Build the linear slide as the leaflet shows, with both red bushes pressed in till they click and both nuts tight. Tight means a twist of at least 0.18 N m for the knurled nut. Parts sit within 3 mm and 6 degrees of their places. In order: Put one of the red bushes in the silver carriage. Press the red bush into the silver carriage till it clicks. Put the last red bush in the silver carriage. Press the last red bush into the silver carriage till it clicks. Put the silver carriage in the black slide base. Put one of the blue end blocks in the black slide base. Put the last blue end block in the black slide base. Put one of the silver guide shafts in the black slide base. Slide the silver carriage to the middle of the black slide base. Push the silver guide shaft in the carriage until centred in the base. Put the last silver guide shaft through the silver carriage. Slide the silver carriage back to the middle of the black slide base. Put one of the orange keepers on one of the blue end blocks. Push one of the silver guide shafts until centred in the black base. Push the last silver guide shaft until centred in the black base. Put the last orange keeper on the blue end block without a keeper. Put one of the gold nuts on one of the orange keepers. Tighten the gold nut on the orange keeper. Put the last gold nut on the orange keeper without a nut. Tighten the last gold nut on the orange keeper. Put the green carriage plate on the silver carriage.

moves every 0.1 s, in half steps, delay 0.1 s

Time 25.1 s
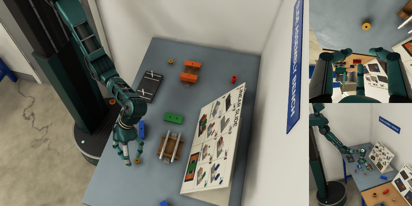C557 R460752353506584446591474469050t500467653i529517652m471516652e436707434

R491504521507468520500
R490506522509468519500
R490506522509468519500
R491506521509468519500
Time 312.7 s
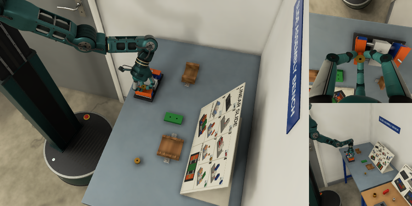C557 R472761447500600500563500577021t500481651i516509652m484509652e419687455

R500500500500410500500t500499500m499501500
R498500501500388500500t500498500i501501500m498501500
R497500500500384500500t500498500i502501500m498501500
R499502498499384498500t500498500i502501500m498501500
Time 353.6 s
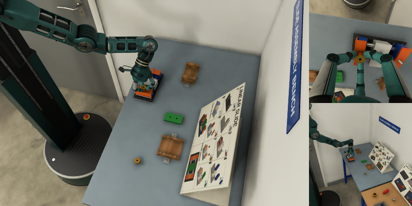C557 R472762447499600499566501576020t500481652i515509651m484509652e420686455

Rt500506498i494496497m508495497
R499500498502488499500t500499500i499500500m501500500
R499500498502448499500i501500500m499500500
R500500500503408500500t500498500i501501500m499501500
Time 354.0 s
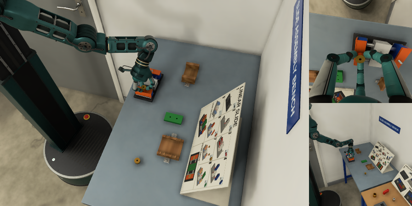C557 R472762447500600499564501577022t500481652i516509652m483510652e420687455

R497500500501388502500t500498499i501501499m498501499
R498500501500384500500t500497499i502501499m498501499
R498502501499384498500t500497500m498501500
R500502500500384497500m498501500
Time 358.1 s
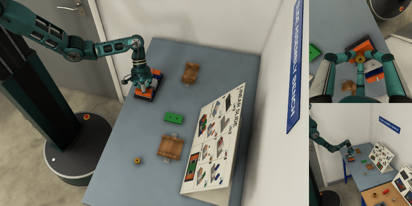C557 R472762447499600500466500594028t500477651i518510651m481511651e399704454

R500500500502384499500t500499501i502501501m499501501
R500500500502384499500t500499501i502501501
R500500500502392499500t500499501i502501501m499501501
R502500499500430497500i502501501
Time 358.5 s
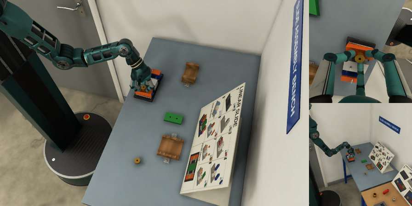C557 R471762447499600499408500539031t500476652i520512652m479512652e389709450

Rt500499500
R500500500502496499500
hold
R500500500
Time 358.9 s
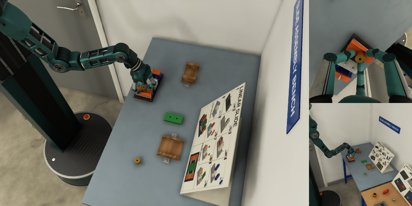C557 R472762446500600499402501519033t500475652i521512653m479512652e388710449

Rt500502500i497498500m502499500
R500500500500502500500t500504500i495497500m503498500
R500502500500504500500t500504500
R500500500500508500500t500504500i495497499m504498500
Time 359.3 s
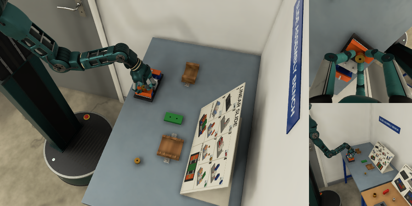C557 R472762446500600500402501521026t500478652i518510653m481511652e388710449

R500500500500518500500t500504500m504498500
R498500501500554500500t500501500m501499500
R498500501501590502500t500504498i494496497m505497497
R501500502500610500500t500508496i490494495m510494495
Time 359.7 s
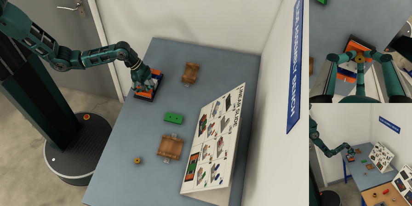C557 R471762446500600500411500545023t500479653i516509652m483510653e389709450

R503500500498614501500t500512494i487493493m512493493
R503498500498614501500i487492493m513492493
R502498499500612500500t500512494i486492492m514492492
R502498499500614500500t500511495
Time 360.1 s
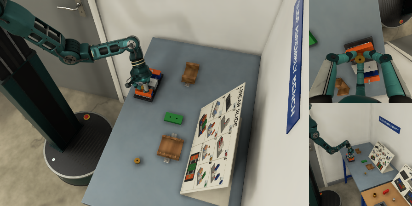C557 R472763447500600500481500598020t500481651i515508652m484509651e403702455

R502498499500612500500
R502498499500612500500
R500498497501606502500
R500496497500570503500
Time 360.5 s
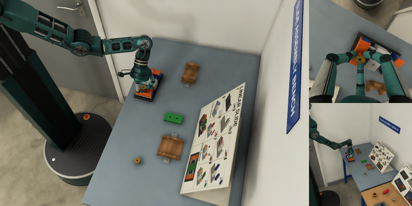C557 R472763447500600500556500583020t500481651i515508651m484509651e418689455

hold
R497498497
R497498497502500499500
hold
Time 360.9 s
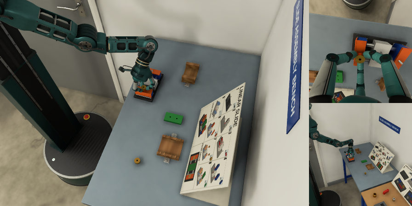C557 R472762447499600499566501576020t500481651i515508652m484509651e420686455

hold
R499500498500500500500
hold
hold
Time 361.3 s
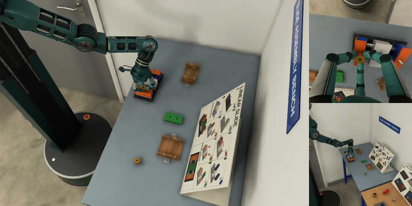C557 R472763447500600498566502575020t500481651i515508651m484509651e421686455

hold
R499498498503496500500t500509496i488493494m512493494
R500498497503486500500t500504499i495497498m505497498
R500498497503450500500t500499500i501500500m499500500
R499498498503410500500
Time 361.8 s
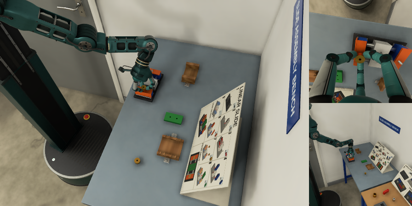C557 R472762447499600499560501580021t500480652i515509652m484509652e418688455

R499500498502388499500t500498500i501500500m498501500
R499500498502384499500t500498500i501501500m498501500
R499502498500384500500t500497499i501501499m498501499
R498502501499384498500t500499500m498501500
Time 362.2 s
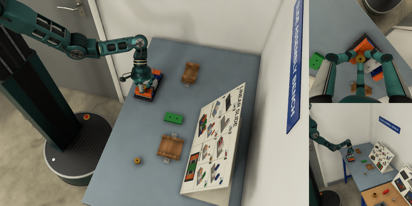C557 R472762446499600500487500599026t500478652i518510652m481511652e403702455

R498502501500384497500
R497500500502384499500i503502500
R499500498500384500500t500499501m499501501
R502500499502392499500t500498501i503502501
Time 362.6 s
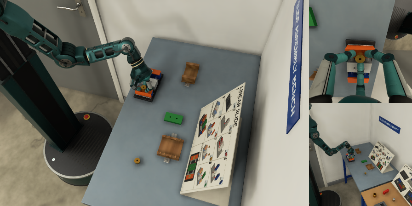C557 R472762447499600500418500557029t500477652i519511652m480512652e391708451

R502500499500430497500m498501501
hold
Rt500499500
hold
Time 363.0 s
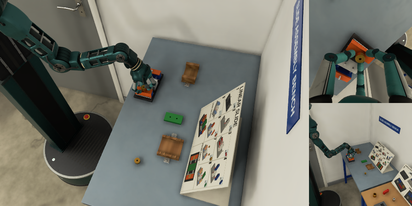C557 R472762446501600499402501519033t500475653i521512652m478512653e388710449

hold
hold
Rt500505500i496498500m505497500
R500500500501504502500
R500500500500508500500t500505500i496498500
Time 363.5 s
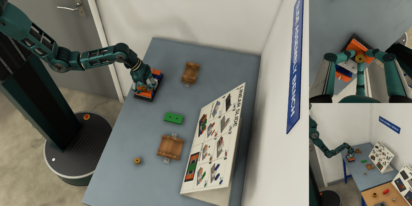C557 R472762446500600499402501520030t500477653i520512652m480512653e388710449

R500500500500518500500
R498500501500554500500t500504498i496498498m505497498
R500500500501590502500t500507496i492495495m509495495
R500500500500608500500t500507497i493496497m508496496
